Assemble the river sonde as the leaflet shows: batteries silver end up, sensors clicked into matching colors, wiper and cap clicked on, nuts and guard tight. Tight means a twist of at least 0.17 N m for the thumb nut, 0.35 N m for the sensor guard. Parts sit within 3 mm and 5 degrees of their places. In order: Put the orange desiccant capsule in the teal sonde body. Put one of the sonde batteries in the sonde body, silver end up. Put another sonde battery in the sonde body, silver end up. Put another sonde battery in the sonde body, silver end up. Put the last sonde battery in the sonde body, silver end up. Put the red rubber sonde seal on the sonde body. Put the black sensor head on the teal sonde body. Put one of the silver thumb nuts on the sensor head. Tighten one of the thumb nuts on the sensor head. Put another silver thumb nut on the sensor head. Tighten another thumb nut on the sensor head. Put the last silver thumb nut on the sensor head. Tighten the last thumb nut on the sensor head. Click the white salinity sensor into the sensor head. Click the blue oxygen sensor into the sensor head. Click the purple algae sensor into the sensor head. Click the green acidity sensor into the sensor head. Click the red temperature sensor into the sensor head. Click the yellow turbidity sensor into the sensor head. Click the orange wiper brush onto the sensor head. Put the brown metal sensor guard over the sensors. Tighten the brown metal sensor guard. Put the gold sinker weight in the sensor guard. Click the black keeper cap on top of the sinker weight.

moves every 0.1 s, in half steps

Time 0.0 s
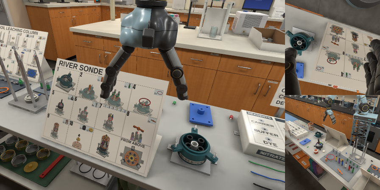C530 R507543343500600500401500510152t500408676i530590678m500590678r470590678e456396274

hold
R485494505
R465486511
R441476521
R420468530
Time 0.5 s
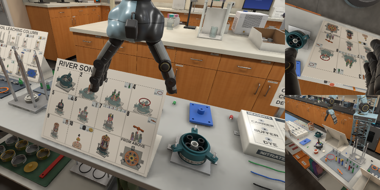C530 R498540346500600500401500510152t500408676i530590678m500590678r470590678e451394274

R410464534
R406462534
R407462535
R407462535
R407464535
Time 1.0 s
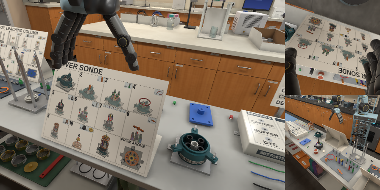C530 R476531354501600500401501511152t500408676i530590678m500590678r470590678e436388274

R407464535
R420468530
R439476522
R464486513
hold
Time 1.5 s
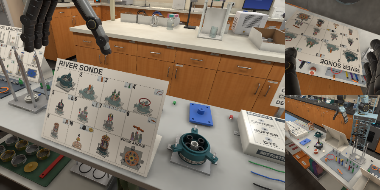C530 R457524361501600500401501510152t500408676i530590678m500590678r470590678e427385273

hold
hold
hold
B501500500
B510500500
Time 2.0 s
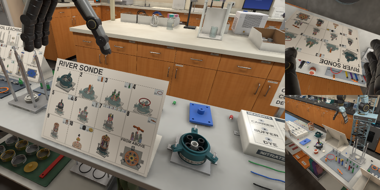C530 R458524362500600500401500510152t500408676i530590678m500590678r470590678e428386274

B525500500
B540500500
B551500500
B555500500
B553500500
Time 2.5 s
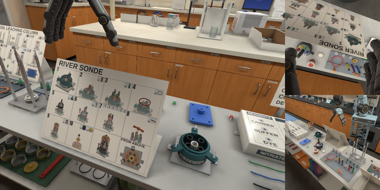C530 R460524385500600500401500510152t500408676i530590678m500590678r470590678e430385294

B546500500
B534500500
B517500500
hold
hold
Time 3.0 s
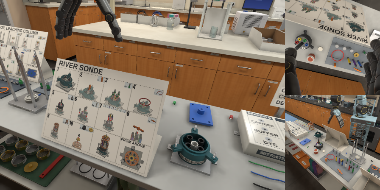C530 R461524396500600500401500510152t500408676i530590678m500590678r470590678e431386309

hold
hold
hold
hold
hold
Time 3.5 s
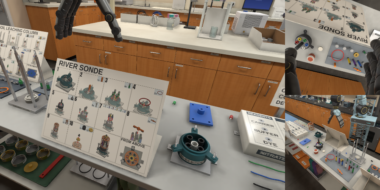C530 R461524396500600500401500510152t500408676i530590678m500590678r470590678e431386308

hold
Ri500504498r500504498
Ri500515493r500515493
Ri500524487r500524487
Ri500527483r500527483
Ri500520485r500520485
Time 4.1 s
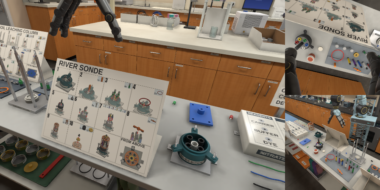C530 R461524396500600500401500510152t500407676i530614666m500590678r470614666e431386308

hold
hold
hold
R500500506500508500500t500501500m500499500
R500502515500518500500t500504500m500496500
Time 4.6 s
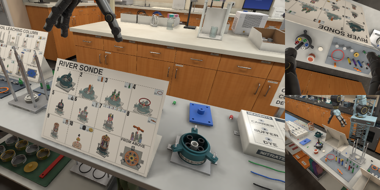C530 R461524397500600500401500512152t500408676i530624657m500590678r470624657e431386309

R499504523500528500500t500508500m500493500
R498506530500534500500t500510500m500491500
R500504532500536500500t500510500m500490500
R500504530500536500500t500509499m500490499
R500504530500536500500t500507499m500490499
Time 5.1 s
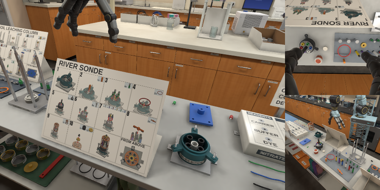C530 R461525404500600500409500541130t500421676i530624657m500575678r470624657e433388315

R498504532500536500500t500506500m500490500
R500504532501536498500t500506500m500490500
R500504530501536498500t500507500m500489500
R500504532500536500500t500508500m500489500
R500504532502536501500t500508499m500489500
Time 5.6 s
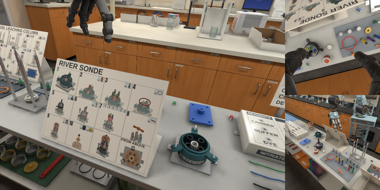C530 R461526411500600499425501567107t500430676i530624657m500560678r470624657e434390322

R500506532500536500500t500508500m500489500
R498504530500536500500t500509500m500488500
R498506530501538498500t500509500m500488500
R500508532503538499500t500510500m500488500
R500508532500536500500t500509500m500489500
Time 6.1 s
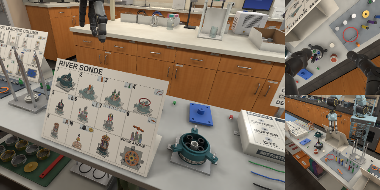C530 R461528421500600500455501590075t500443676i530624657m500541678r470624657e434393329

R500506532500536500500t500509500m500495500
R498508530500536500500t500510500m500495500
R498508530503536499500t500511500
R498510530501536498500t500511500
R498512530500536500500t500507500
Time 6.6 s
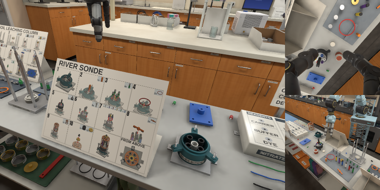C530 R461530429500600499487501599053t500457676i530624657m500533678r470624657e433397336

R498514530500536500500t500506499i500498502m500489498r500498502
R498512530502536501500t500501500i500501500m500499500r500501500
R497514529500536500500t500504500
R498514530501536498500t500504500m500505501
R498516530501536498500
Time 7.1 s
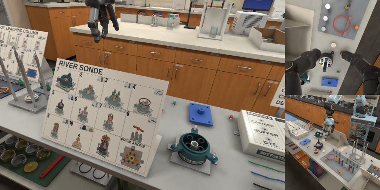C530 R461534437500600499521501598045t500463676i530625656m500531678r470625656e432401344

R498516530502536501500
R499516528502538501500
R497518527500538500500
R497518529501536498500
R498520530501536498500
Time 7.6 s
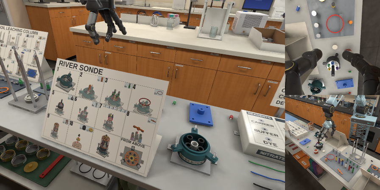C530 R460538444500600499553501585044t500465676i530625656m500532678r470625656e430406352

R499522528500536500500
R499522528500536500500
R497522529501536498500
R497522529503536499500
R497522527502536501500
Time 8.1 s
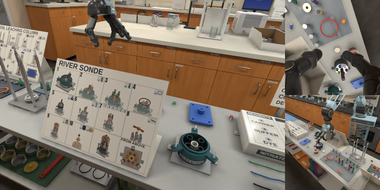C530 R460544452500600499578500563044t500465676i530625656m500532678r470625656e427412360

R500524526500536500500
R499526528500536500500
R497528527501536498500e496526526
R497528527501536498500e496526526
R500530526501538498500e490528528
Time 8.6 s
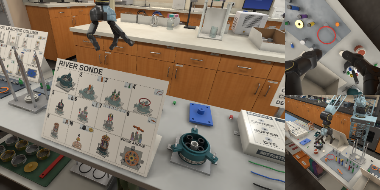C530 R460551459500600499594500533044t500465676i530625656m500532678r470625656e425419368

R500534526502538501500e487530531
R498536525502536501500e488532530
R501540524501536498500e490534530
R498544525501536498500e491536533
R499554523500536500500e491540533
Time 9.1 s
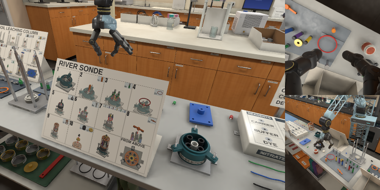C530 R459561466500600499600500499044t500465676i530625656m500532678r470625656e422428377

R500560520502536501500
R502568516503536499500
R502570516501536498500
R499560513500528500500
R502542510500520500500
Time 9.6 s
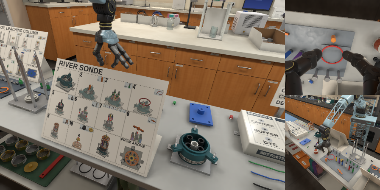C530 R460578470500600499595500468044t500465676i530625656m500532678r470625656e420441385

R501520503503510499500
hold
hold
R500498500500500500500
hold
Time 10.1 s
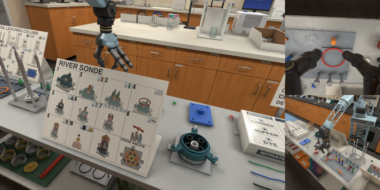C530 R460580471500600500593500464044t500465676i530625656m500532678r470625656e420442386

R500502500t500502500m500498500
R501514498t500505500m500495500
R503532499m500495500
R503552499t500505500m500495500
R502566496t500503499i500499501m500495499r500499501
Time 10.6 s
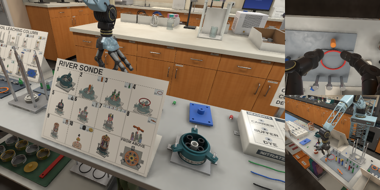C530 R460585470500600500593500464036t500469676i530625656m500528678r470625656e421446388

R502570496t500509497i500496503m500486495r500496503
R502566496t500501500i500499500m500499500r500499500
R502552496t500505499i500498501m500494499r500498501
R502538496t500498502i500503498m500506503r500503498
R501518498t500498501
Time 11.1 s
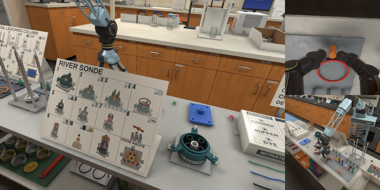C530 R460601470500600499593500464022t500475675i530623658m500520676r470623658e423455392

hold
hold
R500498500
Rt500501500m500497499
Rt500504500m500494499
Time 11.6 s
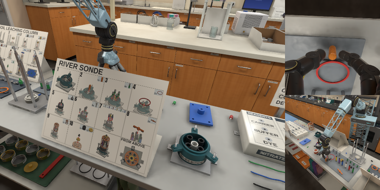C530 R460602470500600500593500464028t500473676i530624657m500524678r470624657e423455393

Rm500495500
Rt500504500m500496500
Rt500504500m500496500
Rt500504500m500495500
Rt500504500m500495500
